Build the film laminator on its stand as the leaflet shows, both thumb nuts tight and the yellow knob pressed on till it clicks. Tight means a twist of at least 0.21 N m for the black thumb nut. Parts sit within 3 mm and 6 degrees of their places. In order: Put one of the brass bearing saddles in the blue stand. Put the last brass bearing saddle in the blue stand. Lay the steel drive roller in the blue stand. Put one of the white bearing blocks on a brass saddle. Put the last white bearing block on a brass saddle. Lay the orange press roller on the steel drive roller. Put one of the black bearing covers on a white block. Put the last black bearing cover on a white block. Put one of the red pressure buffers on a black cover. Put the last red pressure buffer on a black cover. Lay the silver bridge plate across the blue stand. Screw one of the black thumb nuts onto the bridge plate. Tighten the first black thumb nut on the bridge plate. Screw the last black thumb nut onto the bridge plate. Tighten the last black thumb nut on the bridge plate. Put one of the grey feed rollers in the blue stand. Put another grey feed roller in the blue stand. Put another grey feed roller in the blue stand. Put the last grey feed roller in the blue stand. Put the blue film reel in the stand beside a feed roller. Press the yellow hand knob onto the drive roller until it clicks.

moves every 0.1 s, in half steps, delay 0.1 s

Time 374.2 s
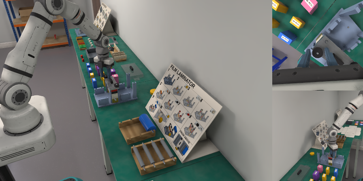C533 R450666551499600501591501459039e412544494

R500500500500448500500
R499498499500416500500
R499498499500394500500
R500500500500384500500
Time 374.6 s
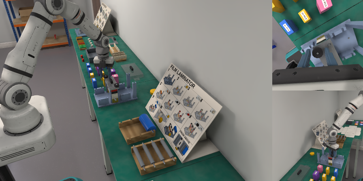C533 R449666551499600501600501501039e412544494

R500500500500382500500
R500500500500380500500
R500498500500380500500
R500500500500380500500
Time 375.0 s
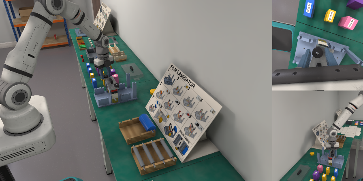C533 R449666549499600500574501568039e412544494

R500500500500380500500
R500500500500380500500
R500500500500382500500
R500500500500382500500
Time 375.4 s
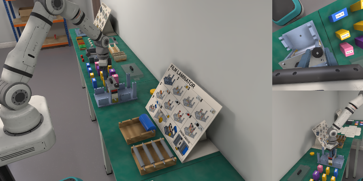C533 R450666548500600499488501599039e412544494

R499500499499380499500
R499500499499380499500
R500500500500380500500
R500500500500382500500
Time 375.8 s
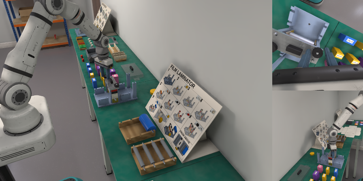C533 R451666548501600499418501557039e411544494

R500498500500382500500
R500498500500380500500
R500498500500380500500
R500500500500380500500
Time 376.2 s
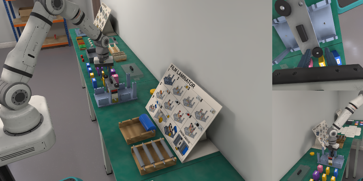C533 R452666549501600500403501477039e412544494

R500500500500382500500
R500500500500382500500
R500500500500380500500
R500500500500380500500
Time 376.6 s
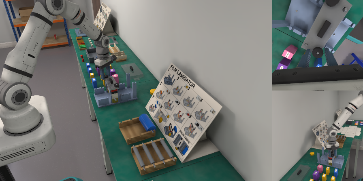C533 R452666550501600501443501418039e412544494

R500500500500380500500
R500500500501382499500
R500498500501384499500
R499498499500402500500
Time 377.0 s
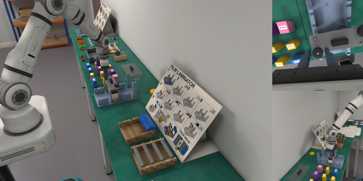C533 R451666551500600501533501406039e412544494

R500500500500426500480
R500500500500458500500
hold
hold
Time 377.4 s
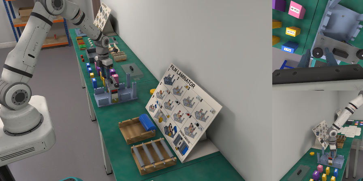C533 R451666551500600501570501429039e412544494

R500500500500500500500
hold
hold
hold
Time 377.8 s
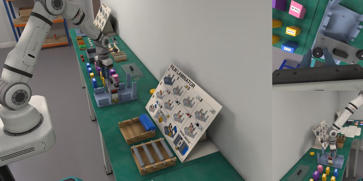C533 R451666551500600501571501430030e412544494

hold
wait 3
R500500500500526500500
R500500500500556500500
R500500500500588500500
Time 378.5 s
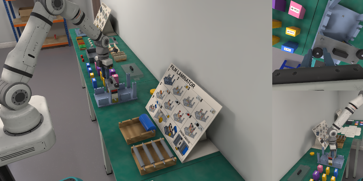C533 R451666551500600501570501429029e412544494

R500500500500606500500
R500500500500618500500
R499500501500620500500
R499500501500620500500
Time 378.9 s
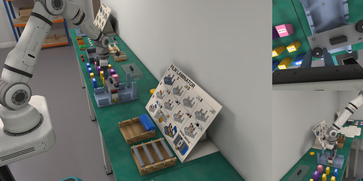C533 R452666551500600501503501400029e412544494

R499500501500620500500
R499500501500622500500
R499500501500622500500
R499500501500622500500
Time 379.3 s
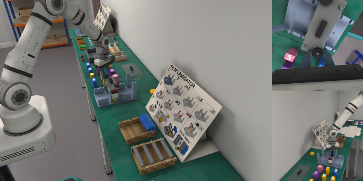C533 R453666549501600500427501432029e412544494

R499500501500620500500
R499500501500620500500
R499500501500620500500
R500500503500622500500
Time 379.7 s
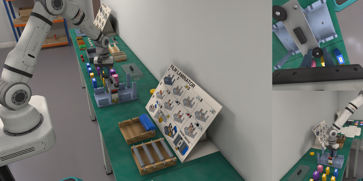C533 R452666548501600499400501509029e412544494

R501500501500622500500
R501500501500620500500
R501500501500620500500
R501500501500622500500
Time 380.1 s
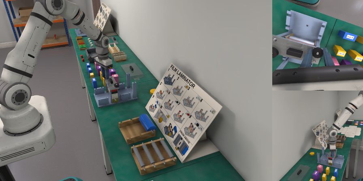C533 R450666547500600499442501581029e412544494

R501500501500622500500
R501500501500620500500
R501500499500620500500
R501500499500620500500
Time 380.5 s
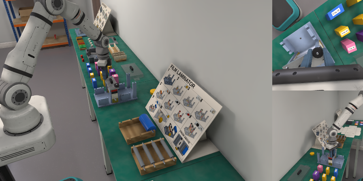C533 R449666548499600499523501597029e412544494

R500500500500622500500
R500500500500622500500
R500500500500622500500
R500500500500620500500
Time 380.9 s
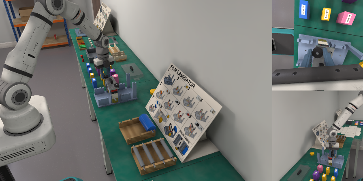C533 R449666550499600500588501547029e412544494

R500500500500616500500
R500500500500592500500
R500500500500564500514
R500500500500532500510
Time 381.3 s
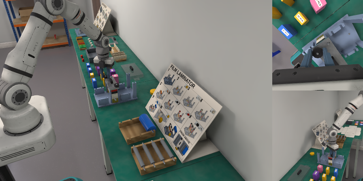C533 R450666551499600501596501472029e412544494

R500500500500512500500
hold
R499500499500496500500
R499500499500474500500
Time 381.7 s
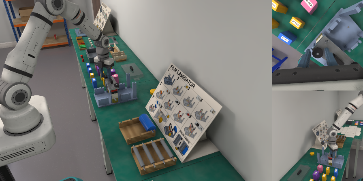C533 R450666551499600501591501458039e412545494

R500498500500446500500
R500498500500416500500
R500500500500394500500
R500500500500384500500
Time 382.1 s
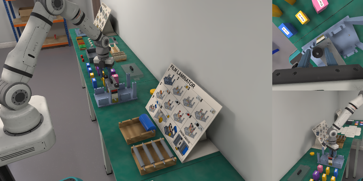C533 R449666551499600501600501491039e412544494

R500500500500380500500
R500500500500380500500
R499500499500380500500
R500500500500380500500
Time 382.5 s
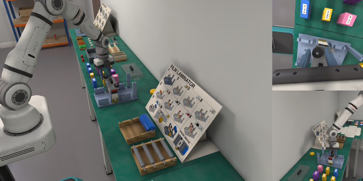C533 R449666549499600500574501567039e412544494

R500500500500380500500
R500500500500382500500
R500500500500382500500
R500498500500380500500
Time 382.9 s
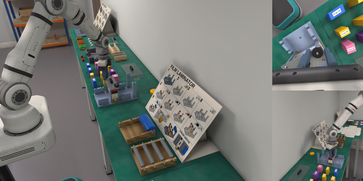C533 R449666548500600499499501600039e412544494

R500498500500380500500
R500498500500380500500
R500500500499380499500
R500500500499380499500
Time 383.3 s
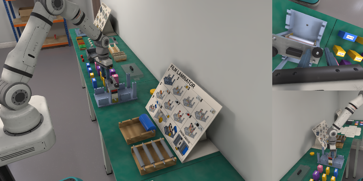C533 R451666548500600499425501566039e412544494

R499500499500382500500
R499500499500382500500
R500500500500380500500
R500500500500380500500
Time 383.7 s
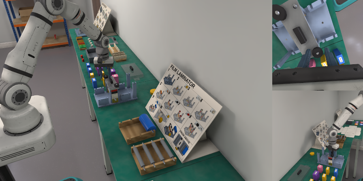C533 R452666548501600500400501499039e412544494

R500500500500380500500
R500498500500382500500
R500498500500380500500
R500500500500380500500
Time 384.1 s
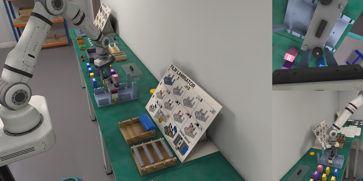C533 R452666550501600501435501424039e412544494

R501500499500380500500
R500500500500382500500
R500500500500384500500
R500500500500402500500
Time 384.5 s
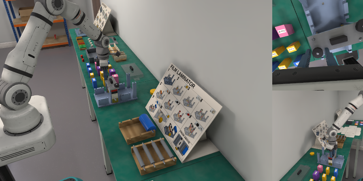C533 R452666551500600501523501403039e412545494

R500500500500426500480
R500500500500458500500
hold
hold
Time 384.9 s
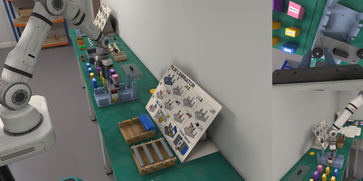C533 R451666551500600501570501429029e412545494

hold
hold
R500500500500526500500
R500500500500556500500
R500498500500588500500
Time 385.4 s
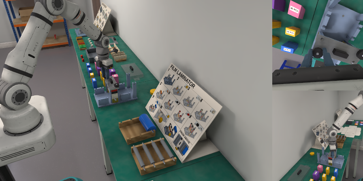C533 R451666551500600501570501429027e412545494

R500498500501608499500
R499498501501620499500
R499498501500622500500
R499500501500622500500
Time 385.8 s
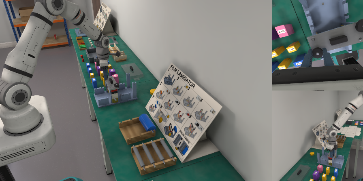C533 R452666551501600501502501400027e412545494

R499500501500622500500
R499500501500624500500
R499500501500624500500
R499498501500622500500
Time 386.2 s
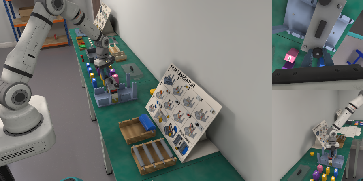C533 R453666549501600500425501433027e412545494

R499498501500622500500
R499498501500622500500
R500500503500622500500
R500500503500622500500
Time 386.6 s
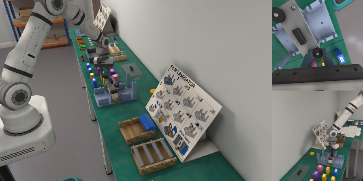C533 R452666548501600499401501513027e412545494

R500500503500624500500
R501500501500624500500
R501500501500622500500
R501500501500622500500
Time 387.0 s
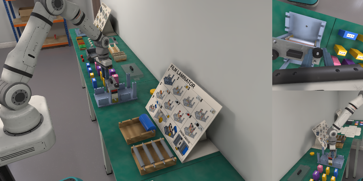C533 R451666547500600499437501578027e412545494

R501500501500624500500
R501500501500624500500
R501500501500622500500
R503500500500622500500
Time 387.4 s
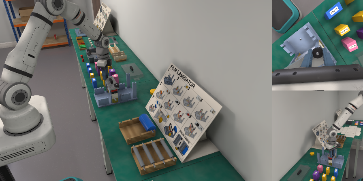C533 R449666548499600499529501596027e412545494

R503500500499622499500
R501500499499624499500
R501500499499620499500
R500500500500598500500
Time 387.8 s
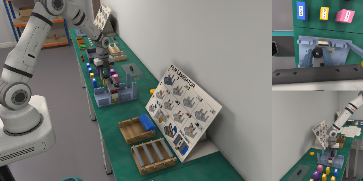C533 R449666550499600500591501541027e412545494

R500500500500574500500
R500500500500548500500
R500500500500528500500
hold
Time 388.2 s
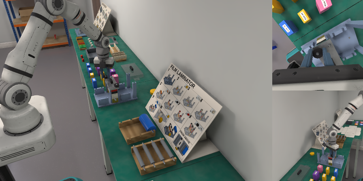C533 R449666551499600501599501487027e412545494

hold
hold
R499500499500502500514
R499500499500502500511
hold
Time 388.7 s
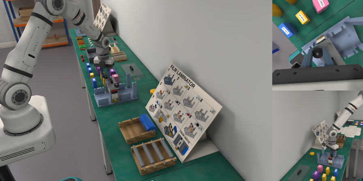C533 R449666551499600501598501483027e412545494

hold
hold
hold
R500490500
R500476500
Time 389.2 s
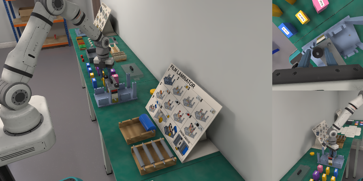C533 R449666551499600501598501482038e412545494

R503464494
R505460483500498500500
R515466461500496500500
R524476437500494500500
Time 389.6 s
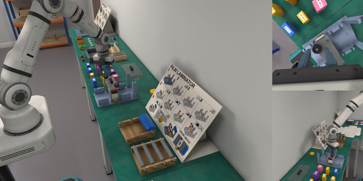C533 R450660550499600501598501482038e410542491

R532486414500490500495
R537494400500488500500
R540500394499486499500
R540506392499484499500
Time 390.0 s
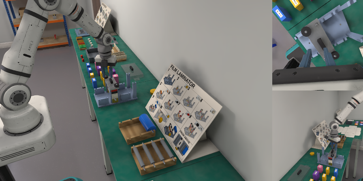C533 R456657534499600501599501489033e411536481

R539508393500482500500
R541512393499482501500
R540514394499480499500
R539520393499480499500
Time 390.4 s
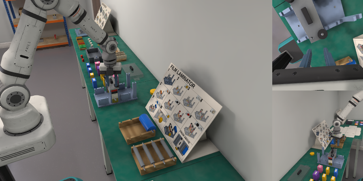C533 R463658515499600501600501499033e415534471

R536522393499480499500
R537526394499482501500
R536526396499482501500
R536526393499482499500
